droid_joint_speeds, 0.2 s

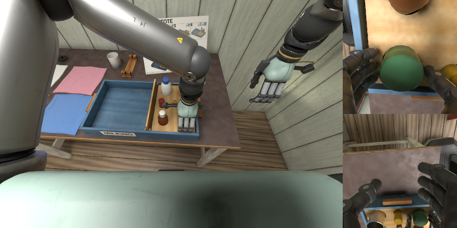R joints 145 55 -132 119 -82 28 -32, 442 -332 1012, 0 0 -100, -100 6 0, 56, tips 0 -38 145, 23 35 147, 0 36 147, -23 36 146. L joints 118 -2 -113 110 -58 18 18, 391 -63 882, 0 0 -100, 100 -6 0, 71, tips 0 46 145, 23 -43 147, 0 -43 146, -23 -43 147. Torso joints 655. Base. Head 0 58. Camera 123 -2 1367, 53 0 -85, 0 -100 0

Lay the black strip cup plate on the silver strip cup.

[0.00, 0.00, 0.00, 0.00, 0.00, 0.00, 0.00, 0.56, 0.000, 0.000, 0.000, 0.000, 0.000, 0.000, 0.000, 0.000, 0.000, 0.000, 0.000, 0.000, 0.01, 0.01, 0.01, 0.00, 0.00, 0.01, 0.00, 0.45, 0.000, 0.000, 0.000, 0.000, 0.000, 0.000, 0.000, 0.000, 0.000, 0.000, 0.008, 0.002, 0.000, 0.000, 0.000, 0.00, 0.00, 0.00]
